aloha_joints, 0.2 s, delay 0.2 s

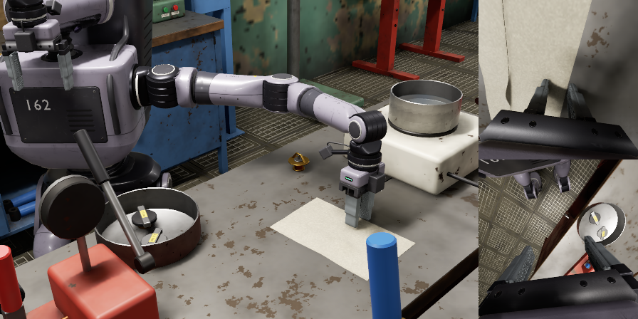R joints 154 -13 -118 56 -17 101 -122, 334 66 326, 0 0 -100, 0 100 0, 94. L joints 82 84 -77 51 90 -92 15, 345 711 14, 7 -4 -100, -74 67 -8, 36. Torso joints 307. Camera 1384 554 713, -88 -8 -47, -7 100 -4
[1.431, 1.462, -1.336, 0.889, 1.567, -1.599, 0.257, 0.39, 2.692, -0.219, -2.053, 0.971, -0.303, 1.758, -2.123, 1.00, 0.307]

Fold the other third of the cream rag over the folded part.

[1.457, 1.441, -1.314, 0.915, 1.546, -1.632, 0.303, 0.38, 2.691, -0.220, -2.053, 0.969, -0.304, 1.758, -2.123, 1.00, 0.307]
